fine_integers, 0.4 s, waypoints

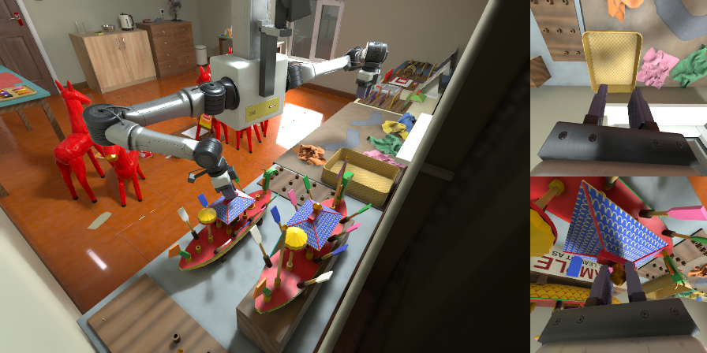R 324 -375 967, 19 27 -94, -82 58 0, 23. L 380 331 1170, 0 0 -100, 0 100 0, 34. Base. Camera 860 -758 1552, -55 57 -62, 69 72 4
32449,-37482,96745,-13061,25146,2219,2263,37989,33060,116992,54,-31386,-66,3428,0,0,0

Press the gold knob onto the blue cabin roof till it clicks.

32589,-37384,96270,-13061,25148,2223,96,37992,33067,116991,55,-31387,-66,3428,-14,3,-3
